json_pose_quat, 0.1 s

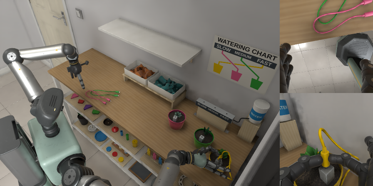R 710 -477 126, 87 -49 -12, -49 -87 0, 7, tips 0 -15 129, 23 78 145, 0 10 131, -23 86 142. L 327 454 168, 0 0 -100, 0 -100 0, 126, tips 0 76 145, 23 -74 147, 0 -74 147, -23 -74 147. Base. Camera 86 -764 1107, 38 63 -68, 85 -53 -3
{"right": {"position": [0.710, -0.477, 0.126], "rotation": [0.168, 0.724, -0.190, 0.642], "gripper": 0.007, "thumb": [0.000, -0.015, 0.129], "index": [0.023, 0.078, 0.145], "middle": [0.000, 0.010, 0.131], "ring": [-0.023, 0.086, 0.142]}, "left": {"position": [0.327, 0.454, 0.168], "rotation": [0.001, 1.000, 0.000, -0.001], "gripper": 0.126, "thumb": [0.000, 0.076, 0.145], "index": [0.023, -0.074, 0.147], "middle": [0.000, -0.074, 0.147], "ring": [-0.023, -0.074, 0.147]}, "base": [0.000, 0.000, 0.000]}

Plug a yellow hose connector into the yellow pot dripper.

{"right": {"position": [0.709, -0.476, 0.123], "rotation": [0.168, 0.722, -0.189, 0.644], "gripper": 0.000, "thumb": [0.000, -0.002, 0.121], "index": [0.023, 0.077, 0.145], "middle": [0.000, -0.010, 0.117], "ring": [-0.023, 0.088, 0.140]}}
